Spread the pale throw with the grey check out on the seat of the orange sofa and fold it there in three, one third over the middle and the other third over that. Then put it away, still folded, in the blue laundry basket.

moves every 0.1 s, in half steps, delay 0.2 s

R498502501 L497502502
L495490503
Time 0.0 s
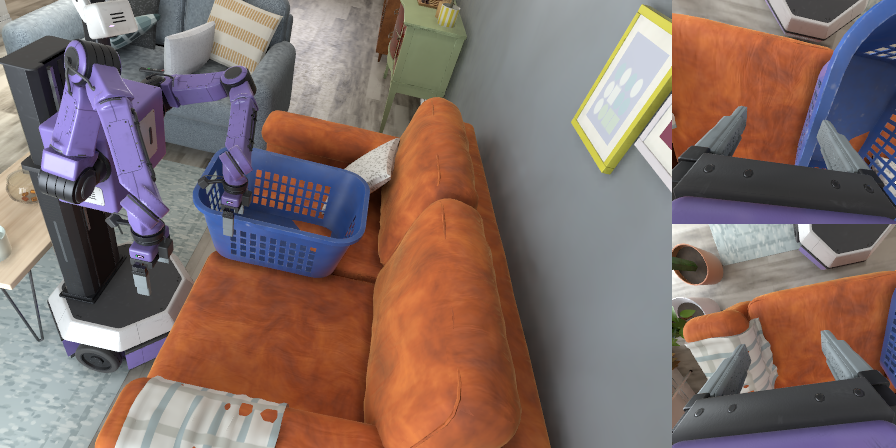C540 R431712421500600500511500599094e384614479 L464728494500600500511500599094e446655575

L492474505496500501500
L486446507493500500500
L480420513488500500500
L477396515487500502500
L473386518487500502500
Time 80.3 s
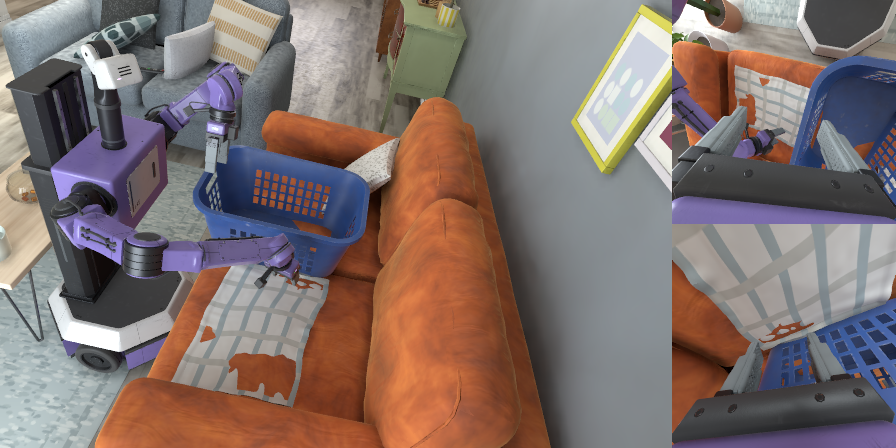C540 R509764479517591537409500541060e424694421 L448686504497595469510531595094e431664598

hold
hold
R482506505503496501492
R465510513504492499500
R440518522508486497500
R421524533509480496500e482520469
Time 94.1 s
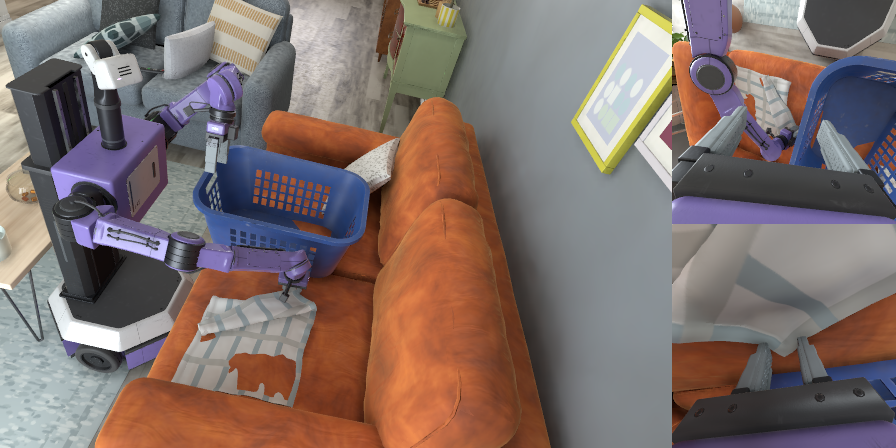C540 R516796494503595531400500508036e438716449 L448686504497595469510531595094e431664598

R494500499499500498492
R494500499500500500500
R494500499500500500492
hold
R496500501500500500495
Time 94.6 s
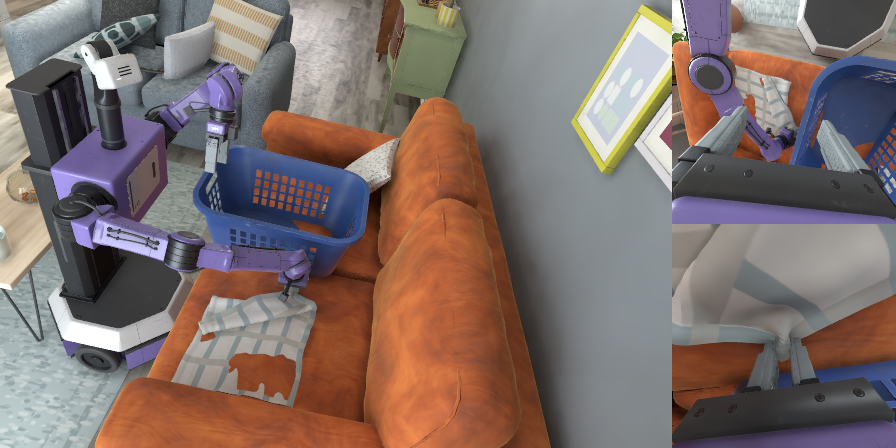C540 R516796494503595531400501507012e438716448 L448686504497595469510531595094e431664598

hold
R494502499500500500497
hold
hold
R493500500
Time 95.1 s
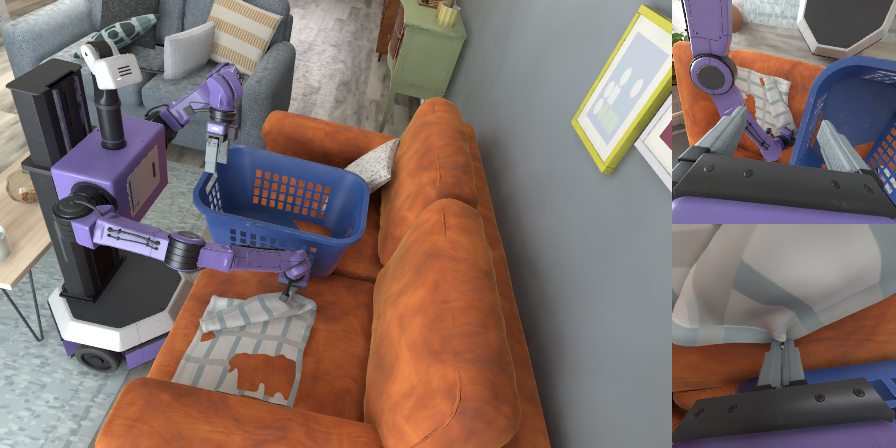C540 R516796494503595531400500507004e438716449 L448686504497595469510531595094e431664598

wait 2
R493486493501500497500e499512498
R493468483501500494500
R494446473503502491500
R493430467504502488500
R490422459504502488500
R490422452505502485500
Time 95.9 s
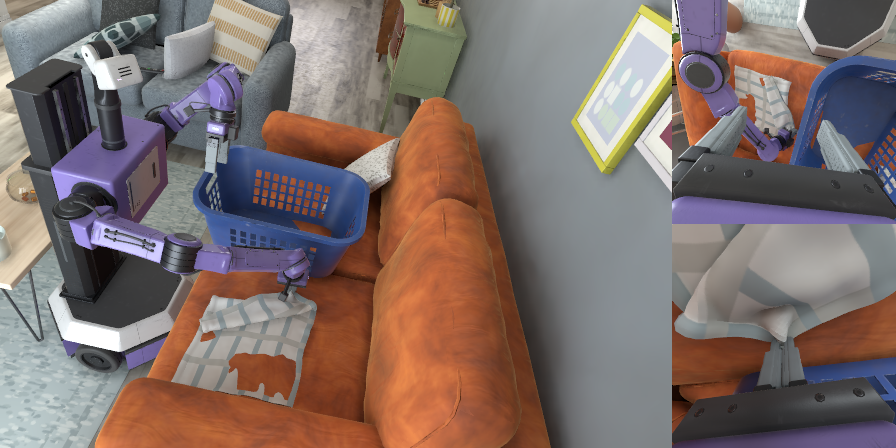C540 R516792492506595531400503508004e436713443 L448687504497595469510531595094e430664598

R487430439505502482500
R483440430507502478500e457480420
R478456419508504476500e448492412
R476468413509504473500
R481484409509504473500
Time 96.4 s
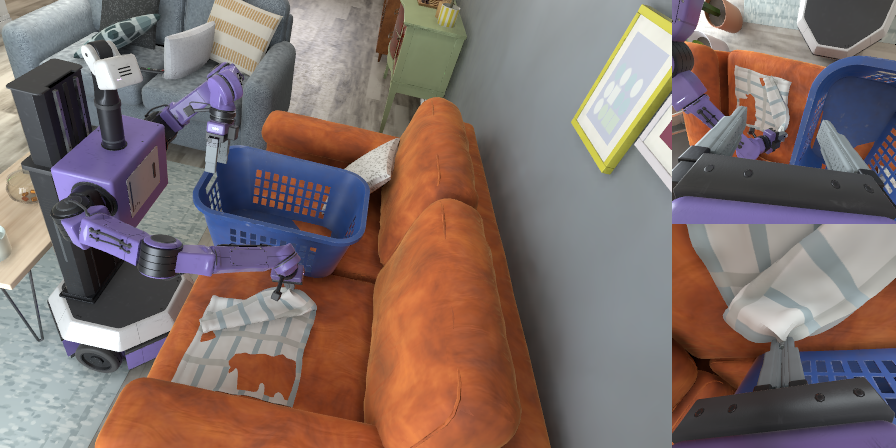C540 R514775480518592535402516510004e428701426 L448686504497595469510531594094e430664598

R490500408509502473500
R502520412507502474500
R510534417506502477500
R518542421506504480500
R523544425506504480500
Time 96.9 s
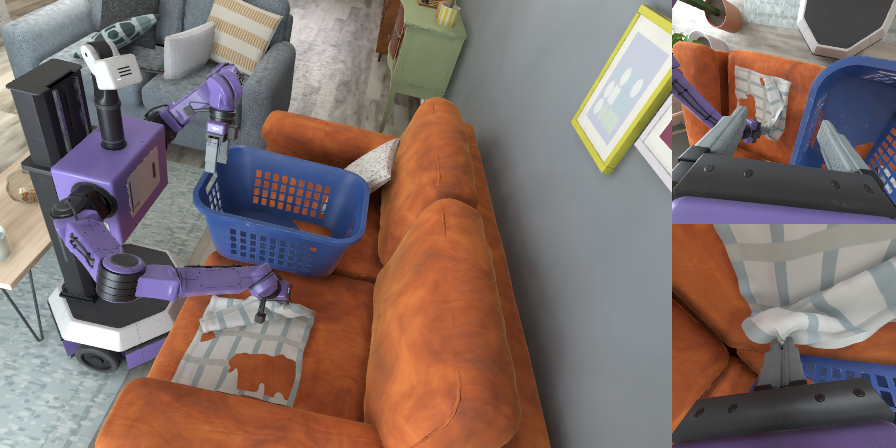C540 R511772460537584540407535514004e414702407 L448686504497595469510531594094e430664598

R529546435505504482500
R536546445503502483500
R544542462503502486500
R550538477502502489500
R547530491502502492500
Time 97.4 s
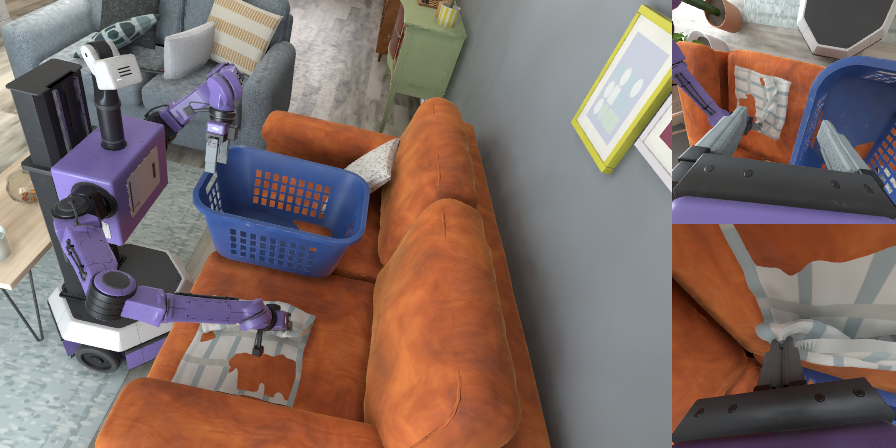C540 R517782444549576543413547517004e410712403 L448686504497595469510531595094e430664598

R540524500
R524514504
R510506505501500497500
R499500503
hold
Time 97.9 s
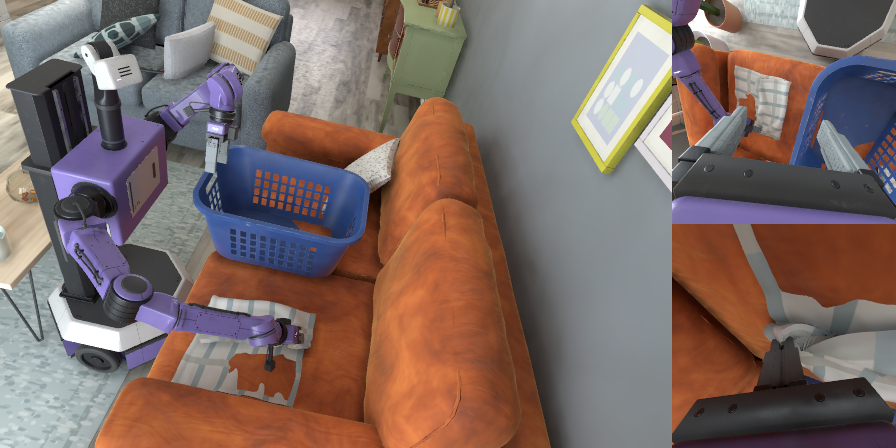C540 R527789441553573543416551518004e417720409 L448687504497595469510531595094e430664598

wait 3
R497498502
hold
hold
R498498501
hold
hold
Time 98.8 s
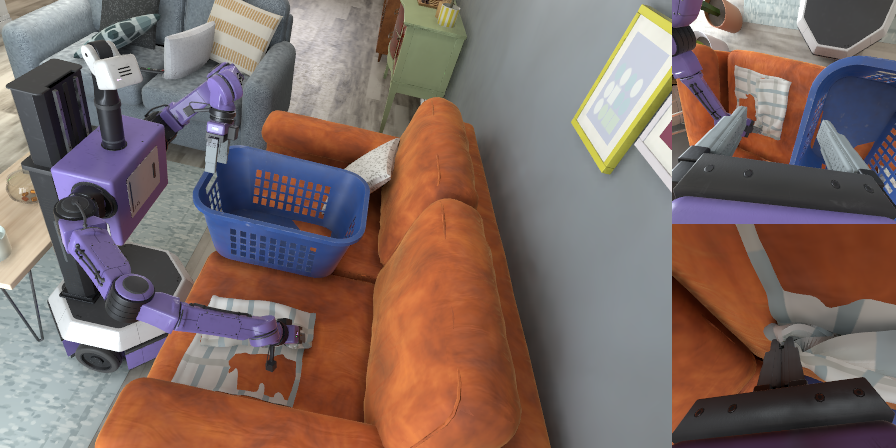C540 R528789441554572544416551518004e417720409 L448686504497595469510531595094e430664598

hold
hold
R496500501500502500540
R496500501500502500540
R496498501499500498533
hold
